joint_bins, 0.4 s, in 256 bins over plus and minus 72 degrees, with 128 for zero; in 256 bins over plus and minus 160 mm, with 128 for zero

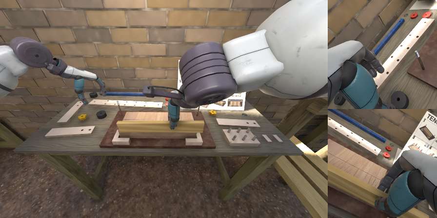R joints -20 146 70 136 70 -69 102, 569 28 134, -1 9 -100, 99 13 0, 10, tips 22 43 153, 28 73 155, 6 73 154. L joints 97 80 -47 111 85 -69 9, 694 445 135, 0 0 -100, -94 34 0, 76, tips 22 -10 153, 30 -106 155, 6 -107 154. Torso joints 281. Camera 264 14 424, 79 12 -60, 15 -99 0

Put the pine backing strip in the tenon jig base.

124 129 130 128 126 126 129 0 128 128 128 128 128 128 128 128 128 128 128 128 128 128 128 128 164 128 128 128 128 128 128 128 128 128 126
